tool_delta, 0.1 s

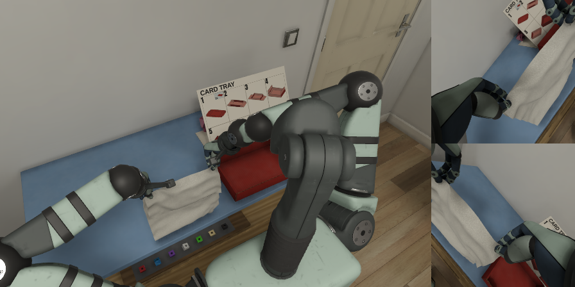R -9 660 557, -4 99 -15, -58 10 81, 0, tips 13 37 102, 14 48 105, 3 45 104, -11 41 103. L -184 678 464, 14 99 -5, 33 -9 -94, 0, tips 15 -40 101, 18 -52 105, 3 -52 104, -11 -47 102. Base. Camera 911, 0 71 71, 100 0 0

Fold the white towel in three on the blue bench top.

R498505514498500500500t503521489i503483493m501496498r500500500 L497494513501501500500t501483491i499514494m501507497r500500500 B500500500
